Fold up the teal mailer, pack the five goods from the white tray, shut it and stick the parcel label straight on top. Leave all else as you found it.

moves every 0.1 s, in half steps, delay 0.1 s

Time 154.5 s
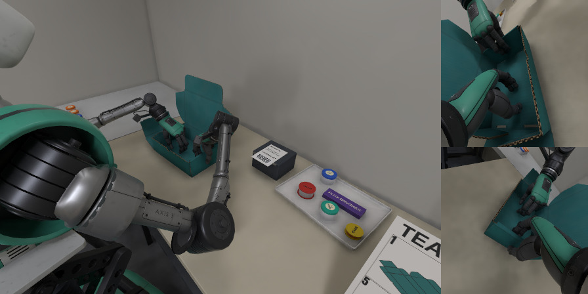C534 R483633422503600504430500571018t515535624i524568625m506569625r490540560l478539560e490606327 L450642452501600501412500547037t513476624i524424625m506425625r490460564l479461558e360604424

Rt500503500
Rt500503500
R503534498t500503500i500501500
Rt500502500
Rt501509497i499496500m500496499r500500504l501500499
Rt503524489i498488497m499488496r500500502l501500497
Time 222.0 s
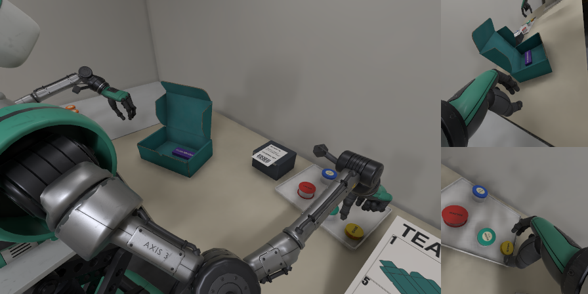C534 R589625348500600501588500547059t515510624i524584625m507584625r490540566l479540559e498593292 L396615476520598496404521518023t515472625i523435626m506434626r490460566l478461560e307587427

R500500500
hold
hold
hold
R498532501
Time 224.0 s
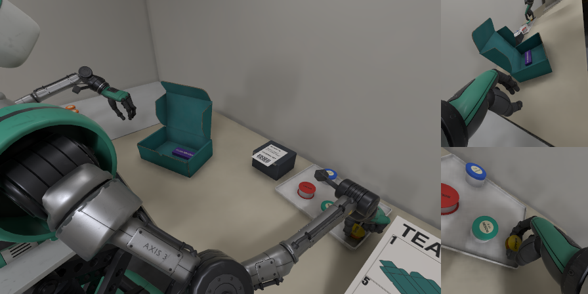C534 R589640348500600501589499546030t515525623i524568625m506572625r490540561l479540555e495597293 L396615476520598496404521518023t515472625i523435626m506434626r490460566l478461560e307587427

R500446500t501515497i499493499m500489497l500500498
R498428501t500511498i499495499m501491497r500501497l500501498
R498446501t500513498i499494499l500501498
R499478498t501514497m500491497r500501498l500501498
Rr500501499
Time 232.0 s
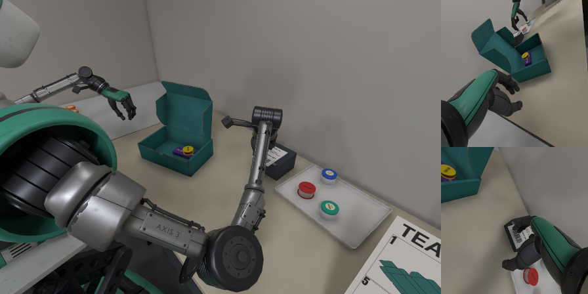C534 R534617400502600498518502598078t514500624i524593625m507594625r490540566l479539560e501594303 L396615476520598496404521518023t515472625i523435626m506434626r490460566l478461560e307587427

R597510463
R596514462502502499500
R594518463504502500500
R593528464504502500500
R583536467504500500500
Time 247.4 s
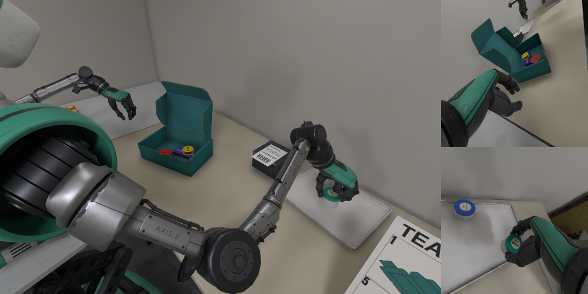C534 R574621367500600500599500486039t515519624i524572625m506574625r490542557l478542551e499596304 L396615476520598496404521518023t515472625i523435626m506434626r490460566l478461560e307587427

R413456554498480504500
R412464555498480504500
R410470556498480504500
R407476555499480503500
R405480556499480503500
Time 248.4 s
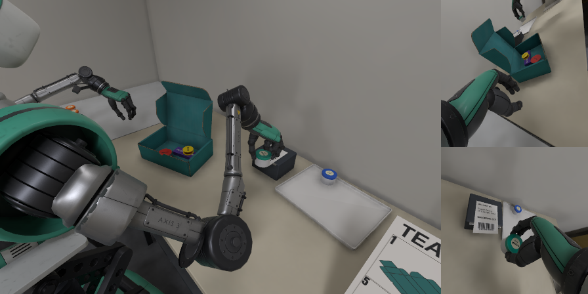C534 R526607396499600500597501523039t515519624i524572625m506574625r490542556l478542551e496601317 L396615476520598496404521518023t515472625i523435626m506434626r490460566l478461560e307587427

R404490555504478502500
R405492556506476501500
R405492556506476501500
R406494553504476500500
R406494553504478500500
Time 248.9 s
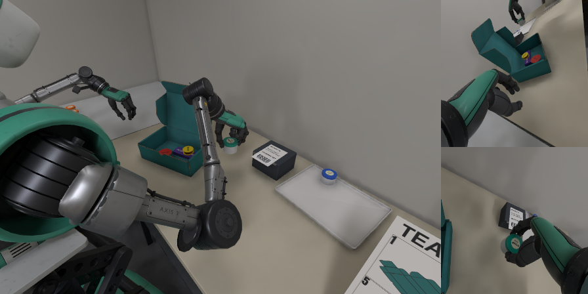C534 R501604410498600503591500542039t515519624i524572625m506574625r490542556l478542551e491604329 L396615476520598496404521518023t515472625i523435626m506434626r490460566l478461560e307587427

R404496555504478500500e478502551
R405498556503478498500
R409500559503478498500
R409502559502478499500
R411504562502478499500
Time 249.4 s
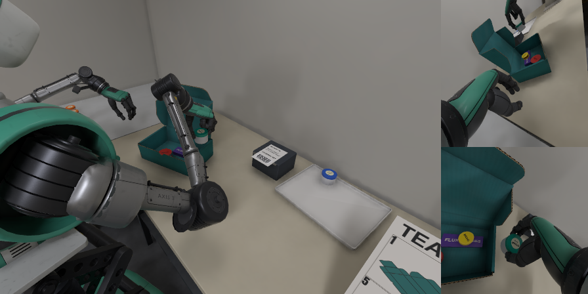C534 R477604425500600505580497559039t515519624i524572625m506574625r490542556l478542551e484604344 L396615476520598496404521518023t515472625i523435626m506434626r490460566l478461560e307587427

R412508564502480499500
R415512567500480500500
R416516569498480501500e473478555
R420522568497480499500e490458553
R424532568497480499500e497448549
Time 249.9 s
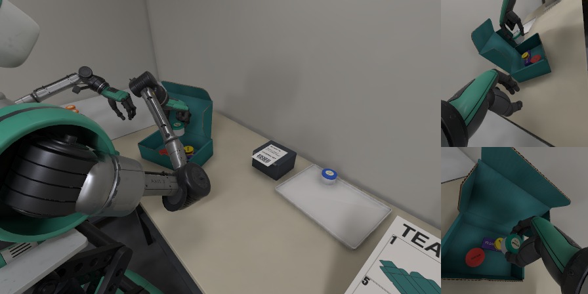C534 R454607443500600504568497573039t515519624i524572625m506574625r490542556l478542551e476599359 L396615476520598496404521518023t515472625i523435626m506434626r490460566l478461560e307587427

R430544565497480499500e487458543
R437548558497480502500e473478536
R461534536498486501500
R485512514
hold
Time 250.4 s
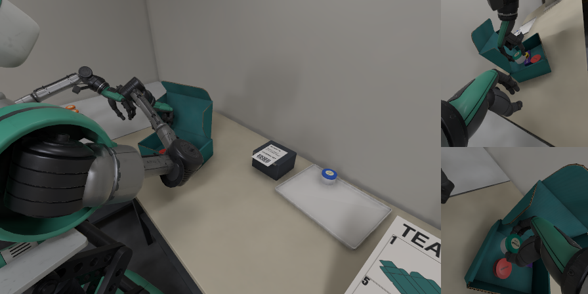C534 R438616456501600500556499583039t515519624i524572625m506574625r490542556l478542551e471594367 L396615477520598496404521518023t515472625i523435626m506434626r490460566l478461560e307587427

hold
hold
hold
R500528500
R502556499
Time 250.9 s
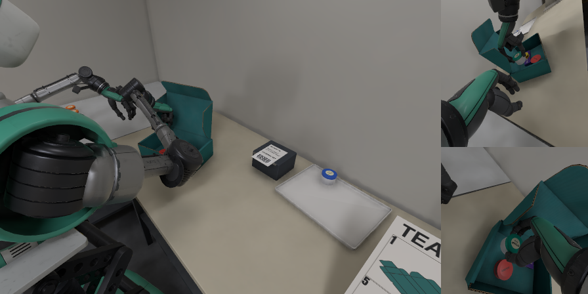C534 R438617456500600501556499583039t515519624i524572625m506574625r490542556l478542551e471595366 L396615476520598496404521518023t515472625i523435626m506434626r490460566l478461560e307586427

R501572497
R501568497
R502556499
R500540500
R500526500
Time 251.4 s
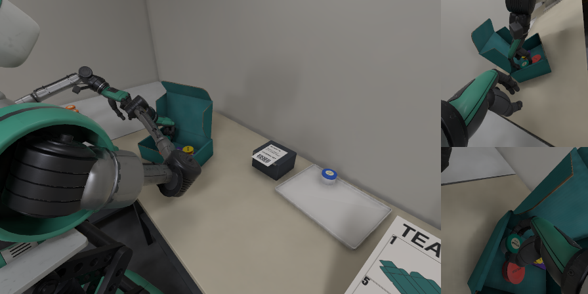C534 R439633456500600501556499583039t515519624i524572625m506574625r490542556l478542551e470600362 L396615476520598496404521518023t515472625i523435626m506434626r490460566l478461560e307587427

R499516498
R500506500
R500504500t501517497i498492499m501491498r500501500
Rt500506499i499497499m500497499r500501500
R500502500t500499500i500501500m500501500r500499500
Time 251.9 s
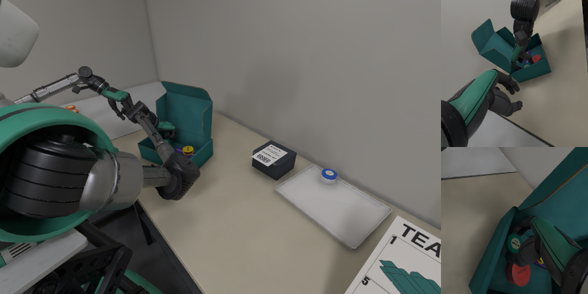C534 R439636456500600502556499583041t515518624i524573625m506574625r490543556l478542551e470601362 L396615476520598496404521518023t515472625i523435626m506434626r490460566l478461560e307586427

Rt500499500i501501500m499502500r500499500
Rt500499500i501502500m500502500
Rt500498500i500503500m500502500
R502498499t500495500i500507500m500505500r500500501l500499501
R502494499t500491500i500510500m500509500r500498503l500500503
R500486500t500494500i500508500r500499506l500499504
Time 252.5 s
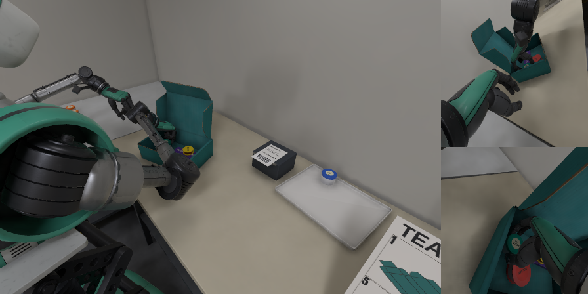C534 R439636456500600501556499583051t515513624i524579625m506579625r490542557l478542552e470601362 L396615476520598496404521518023t515472625i523435626m506434626r490460566l478461560e307587427

R500458500l501497504e508484509
R501434494r500500503l501497504e515476512
R523428469499504503500t500494500i499506500m500506500r500500502
R544434442499506503500r500500502l500500503
R560444425499508503500r500500502
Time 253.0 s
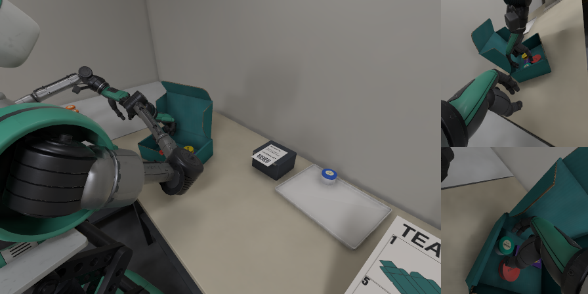C534 R442623452499600502557499582067t515506624i524588625m506588625r490540563l479539558e476598360 L396615477521598496404521518023t515472625i523435626m506434626r490460566l478461560e307587427

R565454419499508503500r500500502
R570464419498508501500r500500502
R574470421498508501500e557496432
R580474427498508501500e555490429
R586478430498508501500e550488425
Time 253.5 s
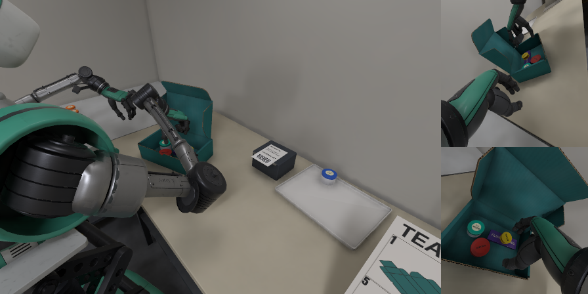C534 R460612432498600503563499578073t515503624i523590625m506590625r490540566l479539559e491598343 L396615476521598496404521518023t515472625i523435626m506434626r490460566l478461560e307587427

R593484438498508501500e544486423
R597488447497508499500
R601490458497508499500
R605492465497506499500
R609494470499506498500
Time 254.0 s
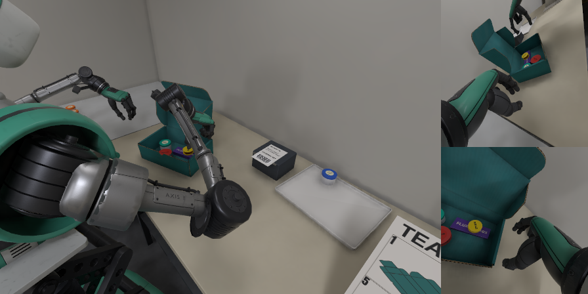C534 R485609418498600502568500573073t515503624i523590625m506591625r490540566l479539559e500593324 L396615476521598496404521518023t515472625i523435626m506434626r490460566l478461560e307587427

R609496475501506497500
R608498477501508497500
R609500482501506497500
R608502485502506496500e513474464
R608504485502506496500
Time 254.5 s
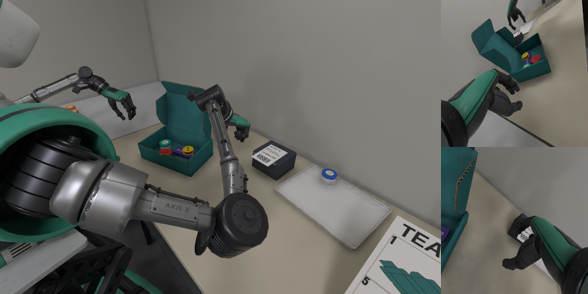C534 R514609412499600502572499569073t515503624i523590625m506591625r490540566l479539559e504587312 L396615476521598496404521518023t515472625i523435626m506434626r490460566l478461560e307587427

R608504485502506496500
R608506485504506495500
R608508485503506493500
R608508485503506493500
R608508485505506492500
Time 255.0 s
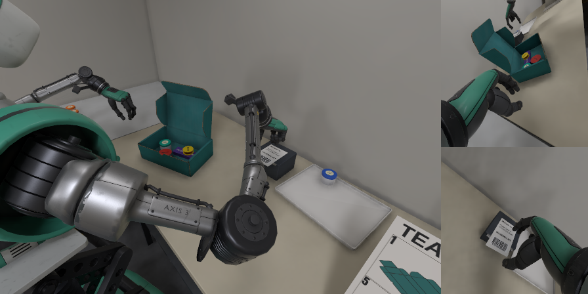C534 R542610409503600504575495566073t515503624i523590625m506591625r490540566l479539559e506584309 L396615476520598496404521518023t515472625i523435626m506434626r490460566l478461560e307587427

R608510485505506492500
R608514485505506492500
R605516484506506491500
R605522484506506491500
R604528482506508491500
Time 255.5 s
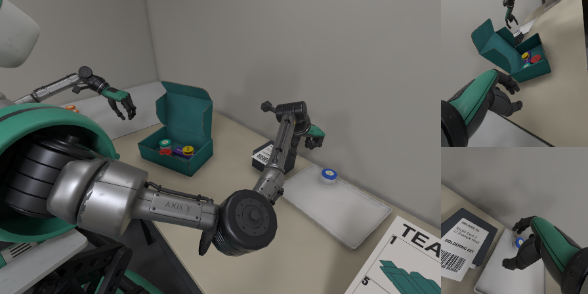C534 R571614405509599508578488561073t515503624i523590625m506591625r490540566l479539559e506584314 L396615476520598496404521518023t515472625i523435626m506434626r490460566l478461560e307587427

R598540484508508490500
R588546486507508489500
R554532492
R520512497
hold
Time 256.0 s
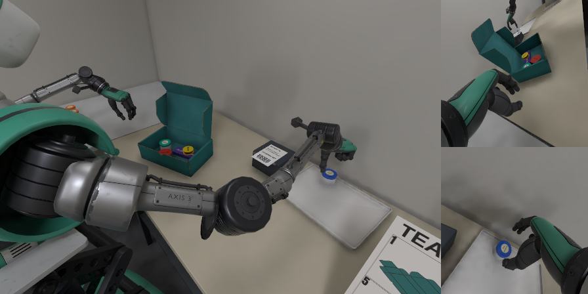C534 R592623401515598511581481556073t515503624i523590625m506591625r490540566l479539559e505584321 L396615476520598496404521518023t515472625i523435626m506434626r490460566l478461560e307587427

hold
hold
R499530503502500499500
R499558503
R498562501
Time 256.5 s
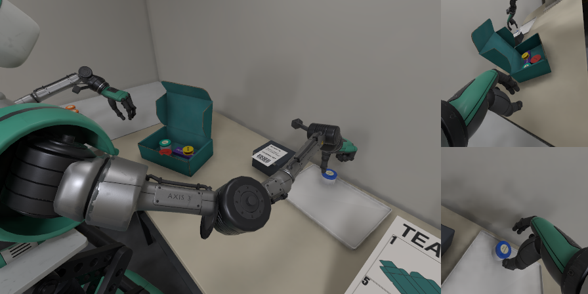C534 R592627401516598512580480556073t515503624i523590625m506591625r490540566l479539559e504586322 L396615476520598496404521518023t515472625i523435626m506434626r490460566l478461560e307587427

R500546500t500503500i500497500m500497500
R500532500t500509500i500491500m500492500
R500520500t500513500i500487500m500488500
R500508500t500512500i500488500m500488500
R500502500t500511500i500488500m500488500
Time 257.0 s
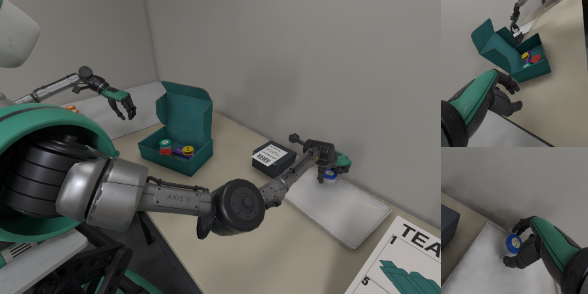C534 R592637402516598512580480556053t515513624i523580625m506581625r490540566l479539559e503588324 L396615476520598496404521518023t515472625i523435626m506434626r490460566l478461560e307587427

Rt500510500i500488500m501488500
Rt500501500i501500500m500499500
Rt501510498i500499499m500497498r500500498l500500498
Rt502519496i499495498m500494497r500500497l501500497
Rt502520496i499492498m500491497
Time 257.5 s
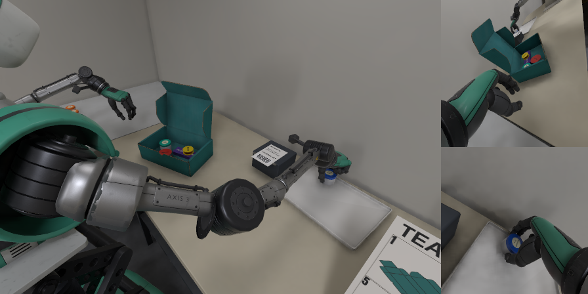C534 R592637402516598512580480556042t515518624i524574625m506575625r490540565l479539558e503588324 L396615476520598496404521518023t515472625i523435626m506434626r490460566l478461560e307587427

R500496500t501521496i499488498m500487497r500500497l501501497
R500486500r500500497
R500472500t501521495l500500498e508486490
R499446498t501523495i498490498m500489497r500500497l500500498
R499428498
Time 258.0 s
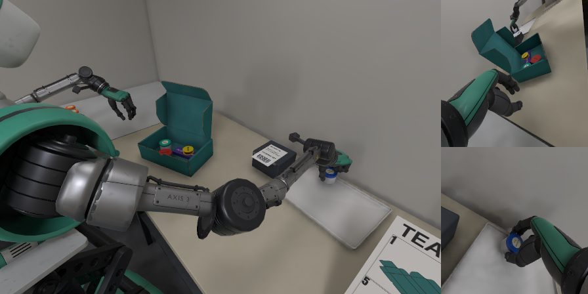C534 R592633402516598512580480556040t515518624i524572625m506573625r490540561l479540555e505586322 L396615476520598496404521518023t515472625i523435626m506434626r490460566l478461560e307587427

R500444500r500501497l500501498
R498476501
hold
Rt502522495r499501498l500501499
hold
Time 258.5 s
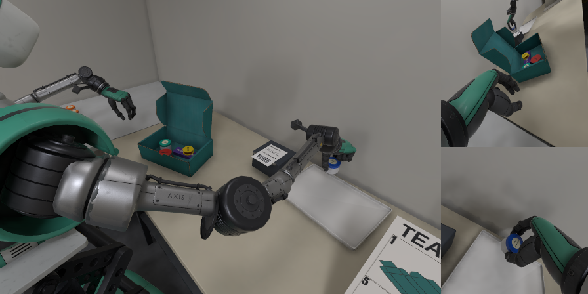C534 R592624402516598512580480556039t515518624i524572625m506573625r491541558l479541552e505584321 L396615476520598496404521518023t515472625i523435626m506434626r490460566l478461560e307587427

hold
R473480505498484501500
R446464512497468502500r500502499
R428460516496462505500
R419468517496462505500
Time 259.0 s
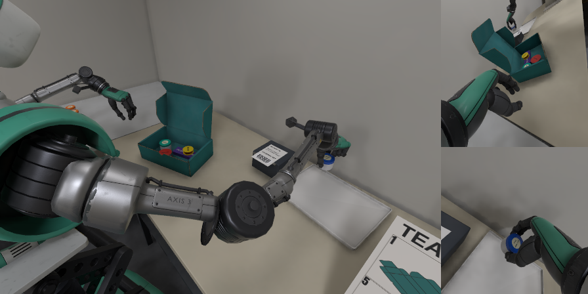C534 R583619404513598513570482569039t515518624i524572625m506573625r490543556l478542551e506584315 L396615476520598496404521518023t515472625i523435626m506434626r490460566l478461560e307587427

R411476520498460504500
R406482519499460506500
R404486520499460506500
R401486519499460506500
R398488518499460506500
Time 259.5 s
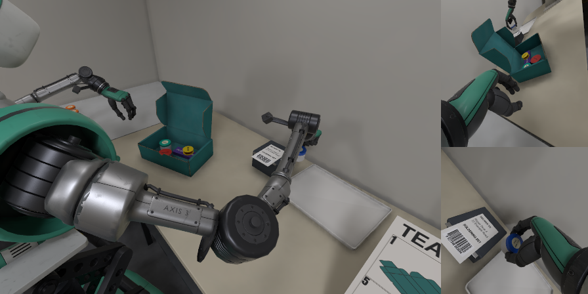C534 R558614409506599514542485589039t515518624i524572625m506573625r490543556l478542551e506584307 L396615476520598496404521518023t515472625i523435626m506434626r490460566l478461560e307587427

R398488518499460506500
R396490518500460504500
R396490518500460504500
R395492513500460504500e500500496
R395490513502460503500e500500496
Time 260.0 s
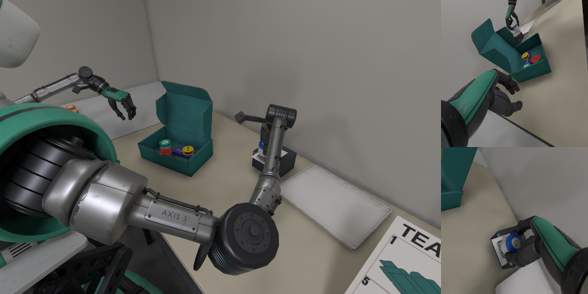C534 R531612413498599515509486599039t515518624i524572625m506573625r490543556l478542551e505584304 L396615476520598496404521518023t515472625i523435626m506434626r490460566l478461560e307587427

R394492511504460502500
R392494513504460502500
R392496513502460503500
R392496513504460502500
R390496516504460502500
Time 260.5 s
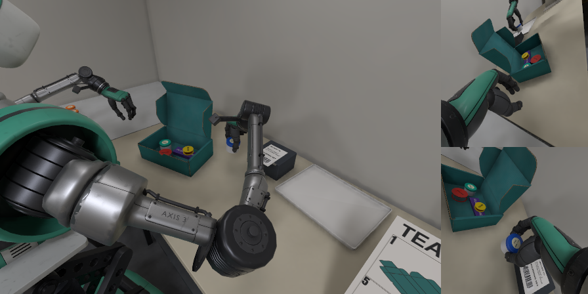C534 R503610416492598516474483595039t515518624i524572625m506573625r490543556l478542551e504587306 L396615476520598496404521518023t515472625i523435626m506434626r490460566l478461560e307587427

R391498521504460502500
R391500525504462500500
R393506529504462500500
R397510531504462500500
R401516533503462501500
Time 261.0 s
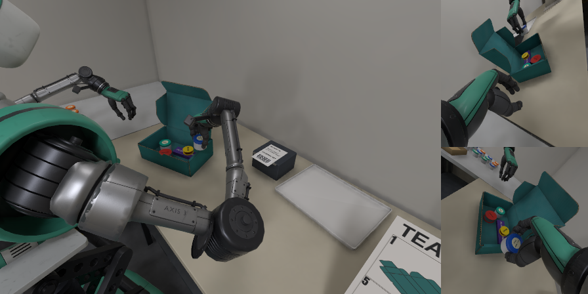C534 R475611423488598515443480579039t515518624i524572625m506573625r490543556l478542551e501594318 L396615476520598496404521518023t515472625i523435626m506434626r490460566l478461560e307587427

R409524535503462498500
R420530533503464498500
R450522522502476499500
hold
hold
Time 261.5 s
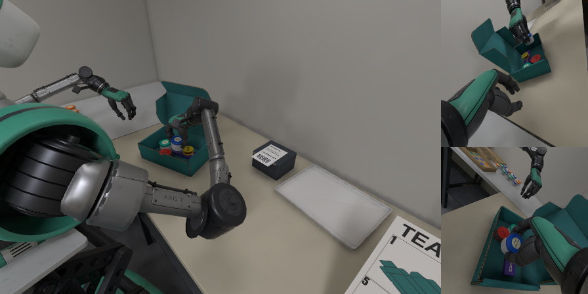C534 R458617430486598513425480563039t515518624i524572625m506573625r490543556l478542551e496598331 L396615477520598496404521518023t515472625i523435626m506434626r490460566l478461560e307587427

hold
hold
R503528501500510500500
R506556501500518500500
R504570500500522500500
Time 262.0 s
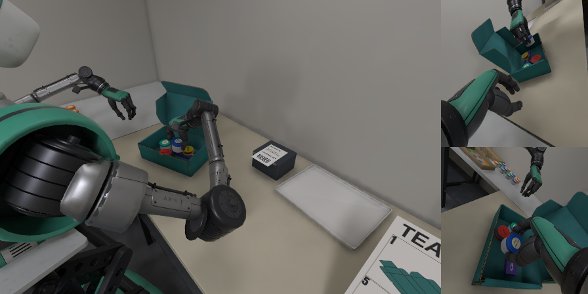C534 R459623430486598514429480567039t515518624i524572625m506573625r490543556l478542551e495600328 L396615476520598496404521518023t515472625i523435626m506434626r490460566l478461560e307587427

R504566500500520500500t503522495e494514471
R502556499500512500500
R502540499
R500526500502502499500
R500516500
